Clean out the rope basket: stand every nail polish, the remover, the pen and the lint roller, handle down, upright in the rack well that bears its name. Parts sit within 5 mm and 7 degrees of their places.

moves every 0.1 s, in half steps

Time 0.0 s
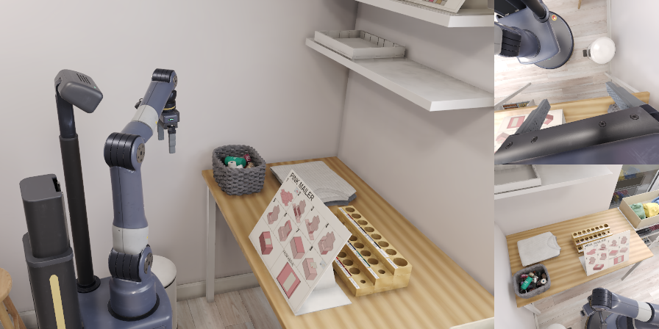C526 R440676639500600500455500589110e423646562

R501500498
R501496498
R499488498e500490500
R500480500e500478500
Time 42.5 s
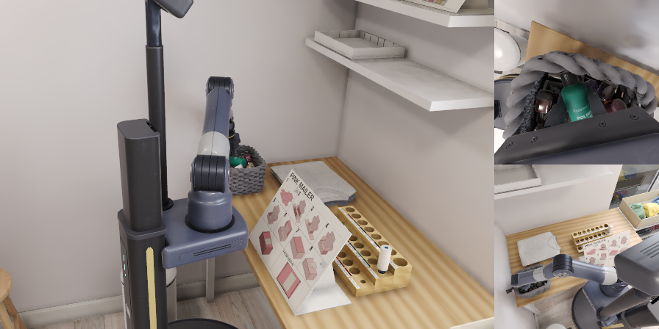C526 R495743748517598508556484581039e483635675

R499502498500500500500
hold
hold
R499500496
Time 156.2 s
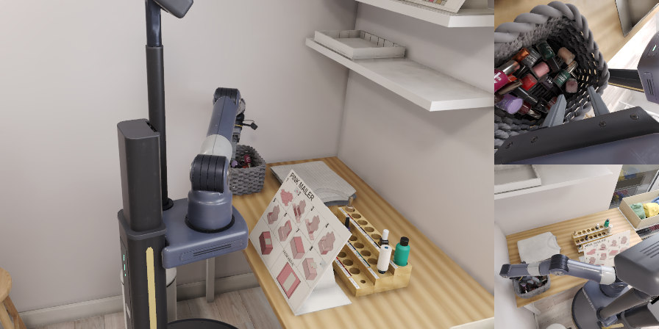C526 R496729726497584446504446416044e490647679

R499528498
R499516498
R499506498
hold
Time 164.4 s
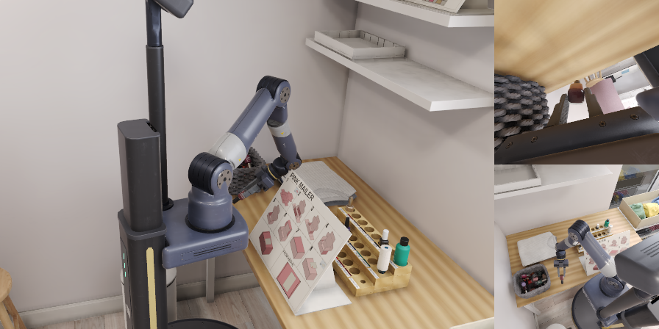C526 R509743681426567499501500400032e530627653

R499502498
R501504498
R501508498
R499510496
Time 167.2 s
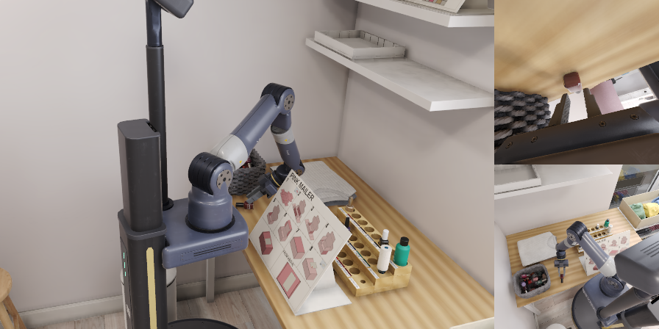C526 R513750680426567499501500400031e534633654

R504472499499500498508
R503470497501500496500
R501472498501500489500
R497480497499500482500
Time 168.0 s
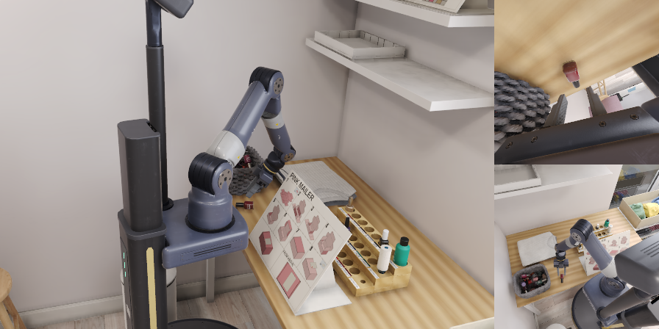C526 R512743681446584499501500400039e522618650

R489504499500500463500
R491502496500500463500
R493502496498500465500
R493502491496500470500
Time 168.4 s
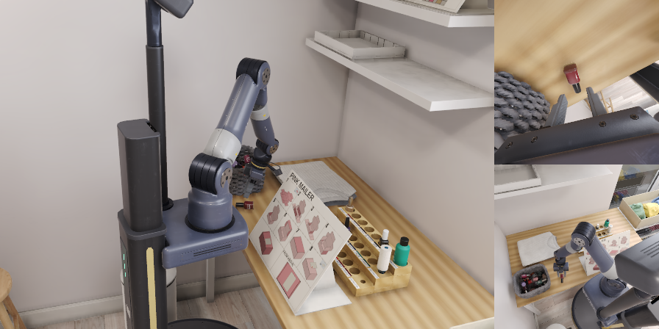C526 R510744680471596499501499400039e510611649

R495504489492502473500
R497504488493502475500
R497504488493500477500
R497502490496500478500
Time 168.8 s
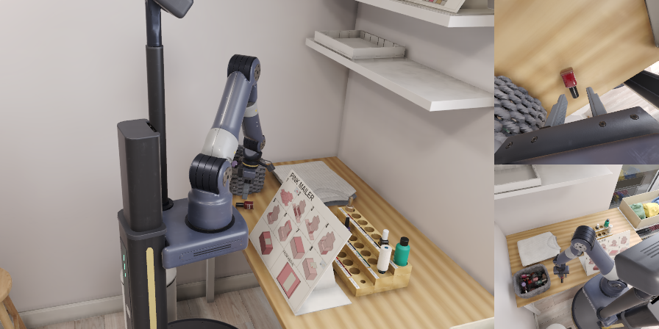C526 R510745678490599494499493400039e503609650

R498502492496500480500
R497500497498500480500
R497500497498498480500
R496500499501498481500
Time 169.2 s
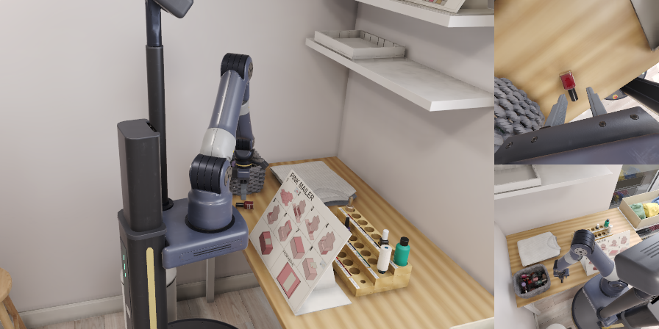C526 R509745678505600492498492400039e497608652

R496500501501500481500
R496500501501500481500
R494500502503498482500
R494500502504498484500
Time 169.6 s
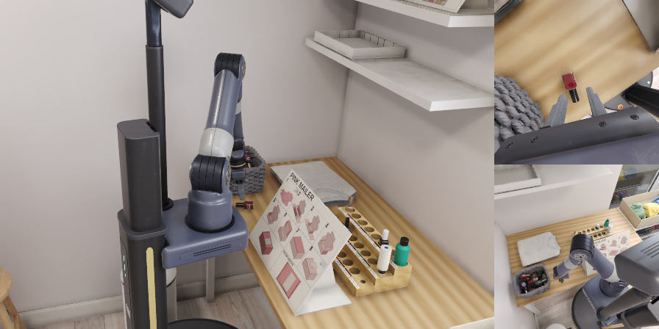C526 R508746678519598493498494400039e491609653

R495500504506500484500
R496500507506500484500
R496500507506498484500
R496500507506498484500
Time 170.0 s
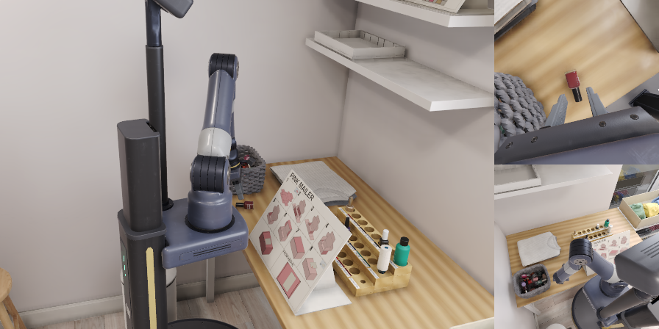C526 R507746680531595497499498400039e486610655

R495500504503498482500
R496502499500500479500
R495504497499500475500
R496504499500500471500
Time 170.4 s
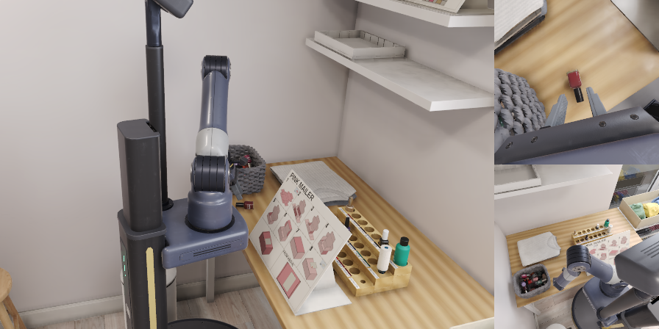C526 R506746681546589499499499400039e479613658

R496506499501500466500
R494506500501500466500
R491504498500502465500
R491502498500502465500
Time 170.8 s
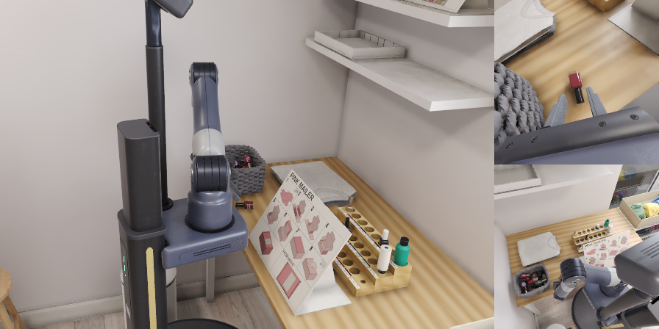C526 R504748681567574498498500400039e468621665

R491502498500500465500
R493502498501500468500
R493502498501500475500
R498502499499500484500
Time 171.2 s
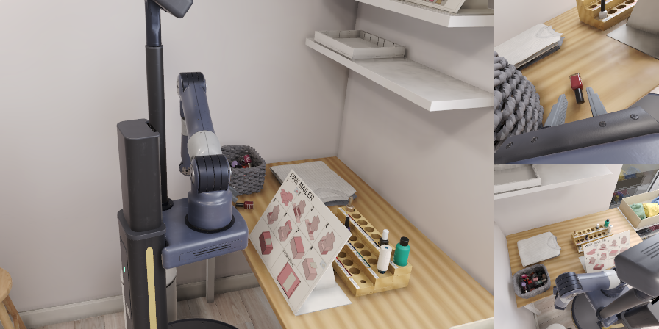C526 R502748681582557499498501400039e458631669

R499500498499500490500
R499500498
hold
hold
hold
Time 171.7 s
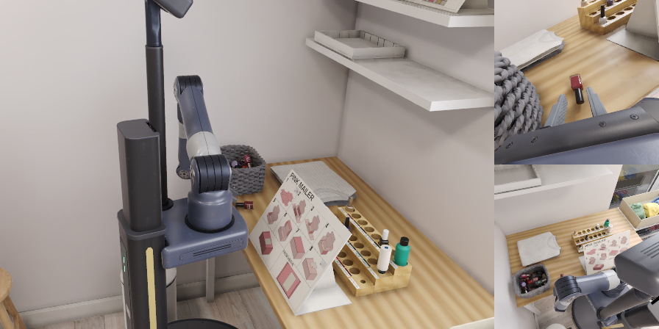C526 R502748681585553499498500400039e456634670

hold
hold
R502500499
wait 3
R502500499
R504502499500500500497
R506506498500500500509
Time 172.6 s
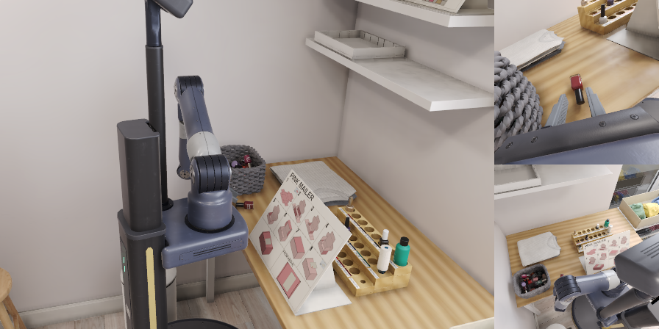C526 R503749681585553498498500400036e456634670

R506508498
R506508498
R508508498500500500497
R508508498500500500496
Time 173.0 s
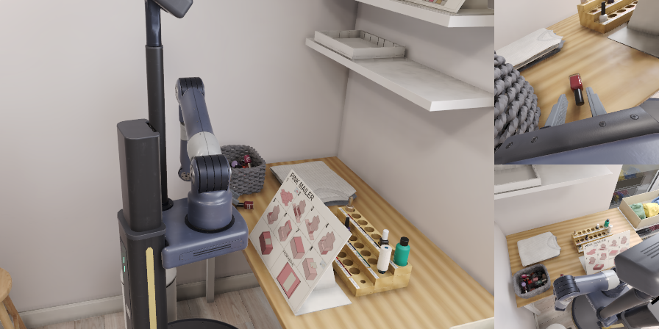C526 R504751681585553498498500400035e457636672

R506508498500500500509
R506508498
R508508500500500500497
R508508500
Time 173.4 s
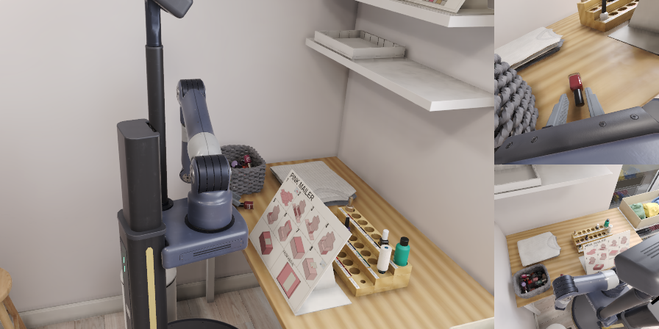C526 R505753681585553498498500400034e458638673

R508508498500500500497
R507508496
R508508498
R508508500
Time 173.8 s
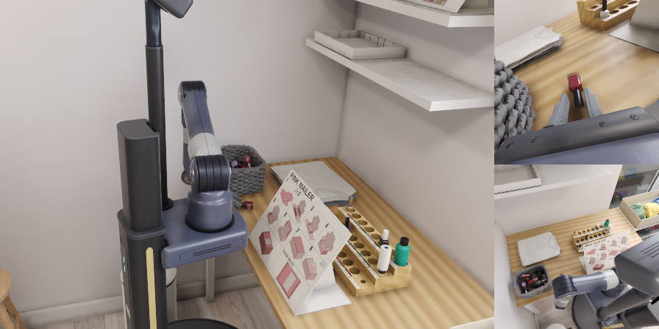C526 R507755681585552498498500400031e459640674

R508508498
R508508498
R508506498
R506504498
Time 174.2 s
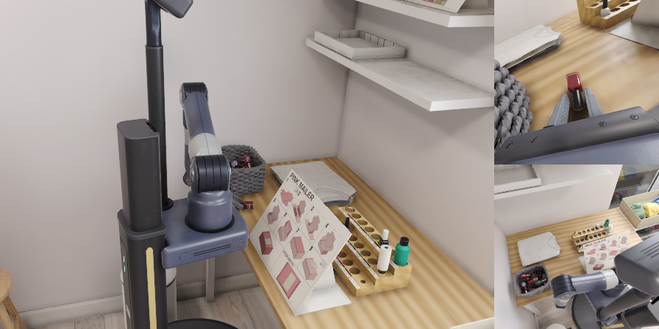C526 R509757681585553498498500400031e460641675

R504502499
hold
hold
R499498498500500500495
hold
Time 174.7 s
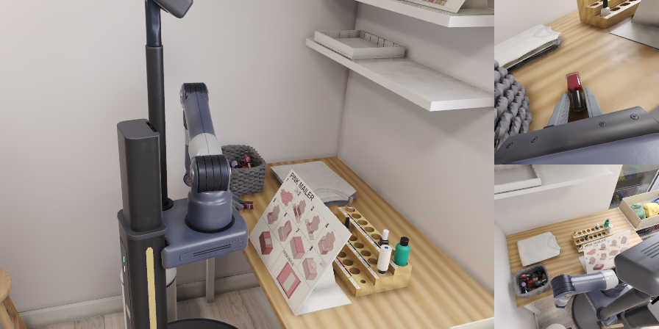C526 R509757681585553498498500400026e460642675

R500500500500500500495
R502500499
R501500498500500500495
hold
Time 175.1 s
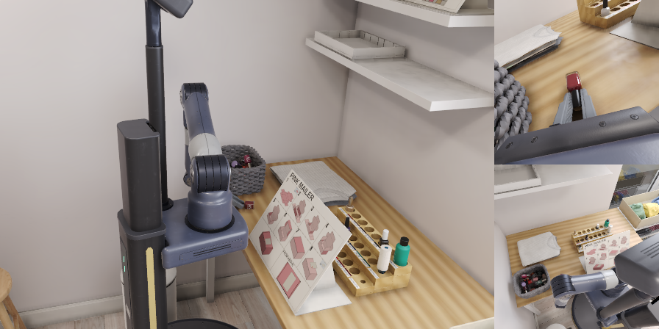C526 R509757681585552498498500400018e460642675

R499498498500500500495
hold
R502498499500500500495
R502500499
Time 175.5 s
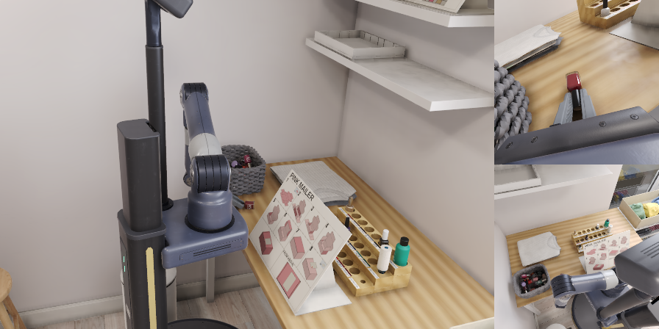C526 R509757681585552498498500400017e460642675

hold
hold
R499496498
R499492498
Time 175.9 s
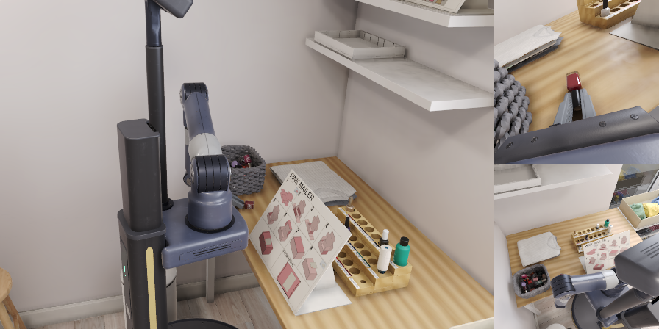C526 R509757681585552498498500400017e460642675

R500486500
R501478498
R501464498
R501452498
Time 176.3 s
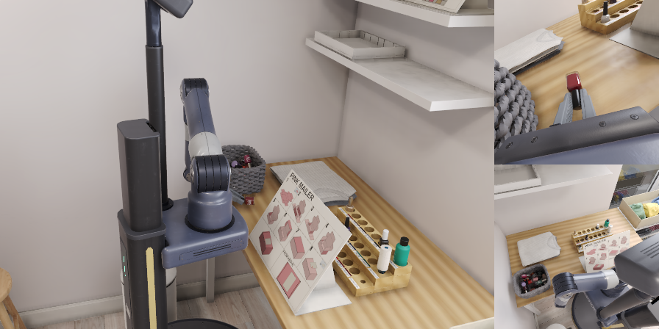C526 R509752681585553498498500400017e461637673

R506446498504502501500
R510444497508508500500
R518452499514516498500
R527460501518522499500
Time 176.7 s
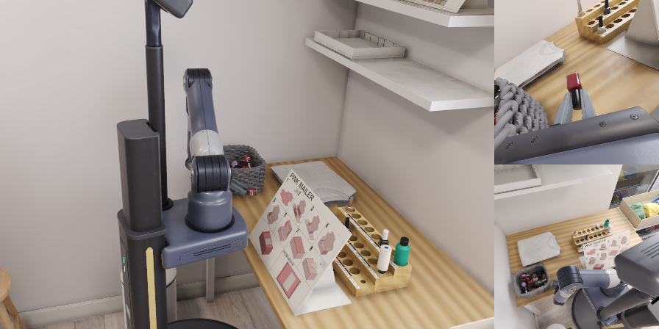C526 R512740681585553495490508401017e464626668

R531466499523524500500
R530470498525526499500
R534470495524528497500
R534470495524526497500
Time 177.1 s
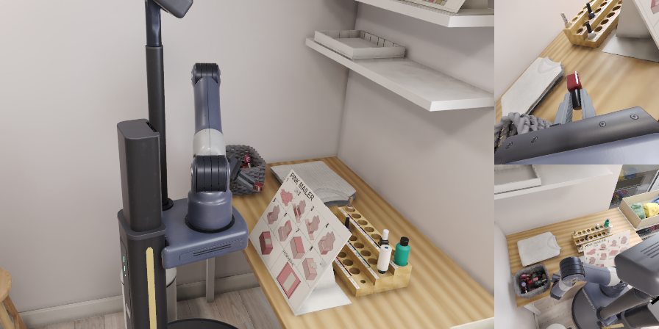C526 R519733680583554488470526408017e472621665

R533470493524526497500
R533470493524526495500
R535468490524528495500
R532468489524528495500
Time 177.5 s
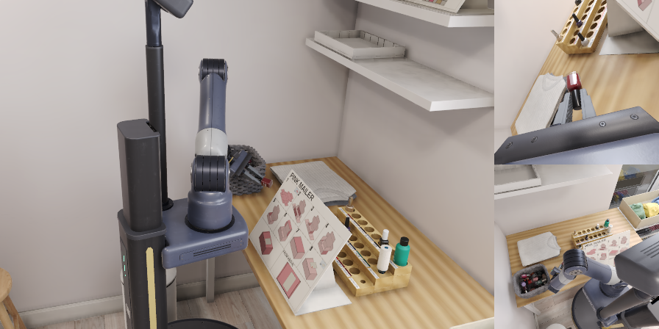C526 R526726679582554481454542422017e478616661

R532468487524528495500
R534470486524526495500
R534470486524526495500
R533470484523528493500
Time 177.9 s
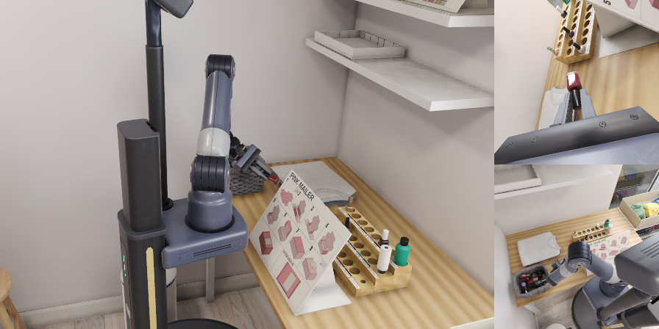C526 R533720676579556474441557442017e484611656

R532468482525528493500
R532468481523528493500
R529468479523528493500
R529470479523528493500
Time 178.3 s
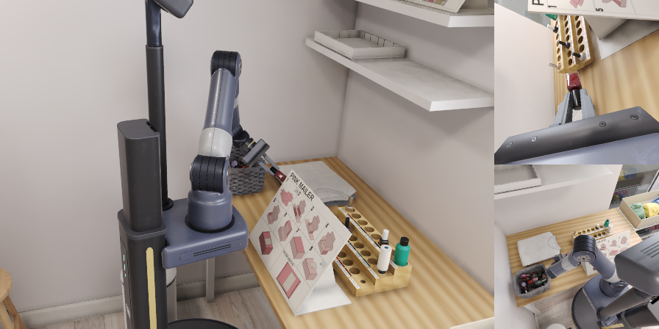C526 R540713672575557468434568467017e489606651

R529470479521526492500
R529468477521528492500
R528470475523528491500
R530470473523528491500
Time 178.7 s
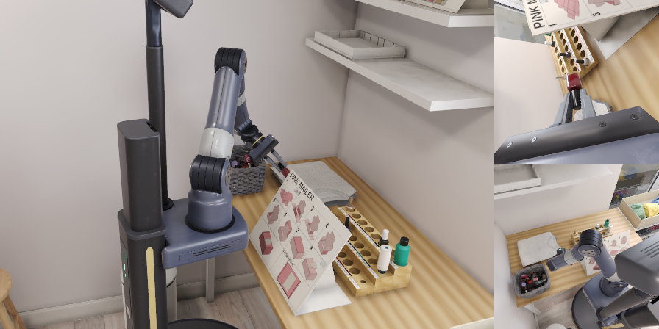C526 R547707667571559462434575494017e493602645

R528470473521528492500
R526470474520528490500
R525470472522528490500
R525470470520528490500
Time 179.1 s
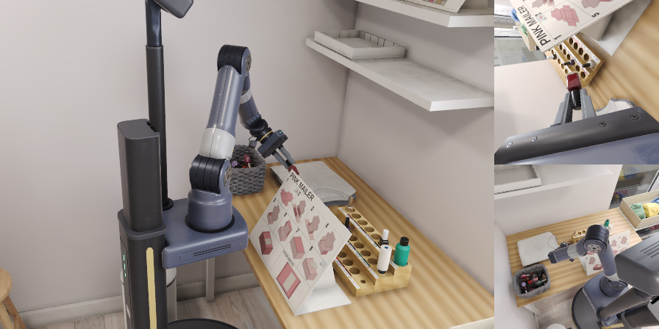C526 R553700662566561457441578520017e496599638

R524472468520528490500
R522476469520528490500
R522478469520530490500
R523480471518530491500
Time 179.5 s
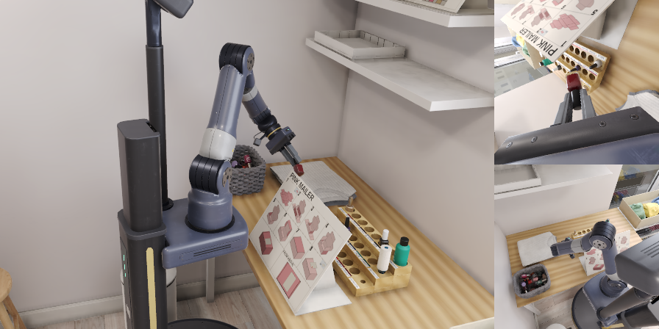C526 R558695655561563452454577544017e498596632

R525482470518530491500
R522484469518530489500
R522486469518530489500
R522488469516530489500
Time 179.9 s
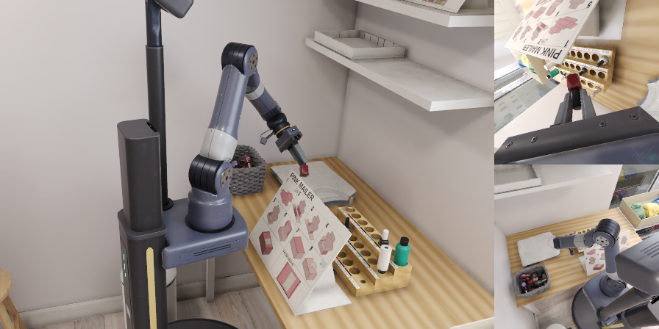C526 R563692649554566447472573562017e500595628

R522492469516530489500
R520494469516530489500
R520494469516530489500
R522496469516530489500
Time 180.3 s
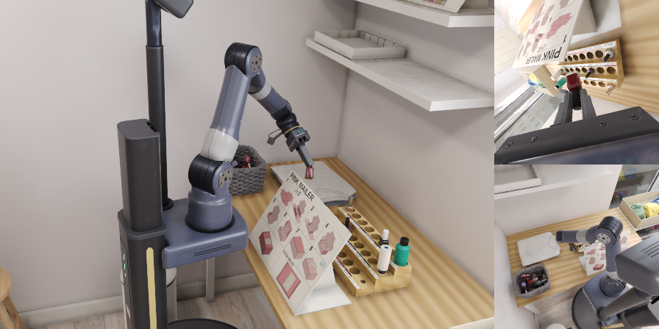C526 R568691643547568444494566575017e503594625

R522500469516530489500
R522502469514532490500
R522502469514532490500
R522504469513532488500
